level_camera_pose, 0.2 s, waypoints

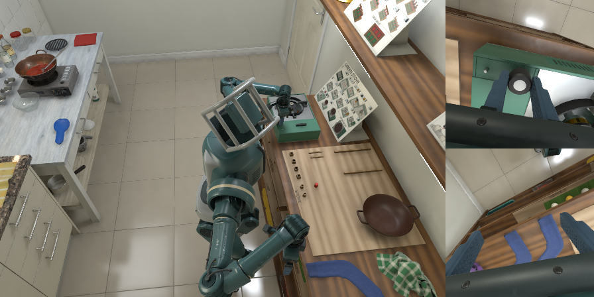R 209 1093 459, 0 100 0, 16 0 99, 110. L 309 1273 1320, 0 100 0, -9 0 100, 31. Base. Camera 1390, -1 75 66, 100 1 0
R552773365500600500516500599110 L577818580500600500491500600031 B500500500

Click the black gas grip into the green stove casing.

L578821580500600500491500600021
